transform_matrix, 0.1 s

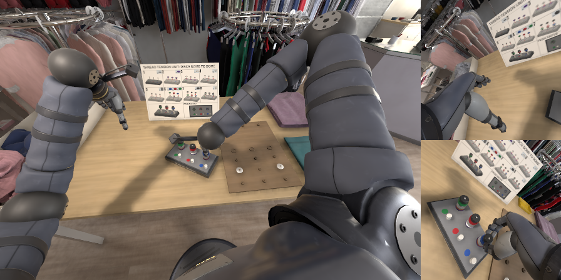R 444 -190 87, 0 0 -100, 90 -43 0, 18, tips 15 30 124, 23 63 125, 7 63 125, -10 41 58, -21 40 53. L 609 47 237, 0 0 -100, -100 0 0, 96, tips 15 12 123, 21 -106 124, 4 -106 125, -13 -107 122, -28 -104 102. Base. Camera 120 -37 545, 59 -32 -74, -47 -88 0
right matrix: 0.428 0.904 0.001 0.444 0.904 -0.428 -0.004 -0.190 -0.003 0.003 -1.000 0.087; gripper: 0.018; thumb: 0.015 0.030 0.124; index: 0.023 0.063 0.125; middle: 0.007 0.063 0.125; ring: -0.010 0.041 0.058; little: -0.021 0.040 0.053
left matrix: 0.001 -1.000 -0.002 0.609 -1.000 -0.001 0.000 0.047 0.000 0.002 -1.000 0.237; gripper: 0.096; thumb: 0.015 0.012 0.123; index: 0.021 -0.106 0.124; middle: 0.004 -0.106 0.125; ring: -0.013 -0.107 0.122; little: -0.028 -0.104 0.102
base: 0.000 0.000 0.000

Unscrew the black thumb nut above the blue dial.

right matrix: 0.215 0.977 0.002 0.445 0.977 -0.215 -0.003 -0.190 -0.003 0.002 -1.000 0.088; gripper: 0.003; thumb: 0.016 0.039 0.121; index: 0.023 0.058 0.123; middle: 0.006 0.059 0.124; ring: -0.010 0.041 0.056; little: -0.021 0.041 0.052
left matrix: 0.001 -1.000 -0.001 0.609 -1.000 -0.001 0.000 0.047 0.000 0.001 -1.000 0.237
